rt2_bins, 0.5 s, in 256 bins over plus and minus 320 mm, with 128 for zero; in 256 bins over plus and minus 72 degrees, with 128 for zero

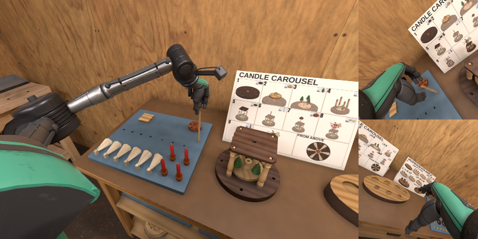R 382 -415 332, 25 0 -97, 97 0 25, 96, tips 15 -12 123, 21 106 124, 4 106 125, -13 107 122, -28 104 102. L 553 306 194, 1 0 -100, -99 -14 -1, 29, tips 15 -21 125, 24 -66 126, 6 -66 126, -10 -40 66, -21 -39 60. Base. Head 36 32. Camera 108 54 508, 64 50 -58, 59 -80 -5

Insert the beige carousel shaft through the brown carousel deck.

0 128 128 128 128 128 128 0 128 128 128 128 128 128 128 128 128 128 128 128 128 128 128 128 128 126 128 128 128 202 128 127 128 128 128 128 128 128 128 128 128 128 128 128 128 128 128 128 128 128
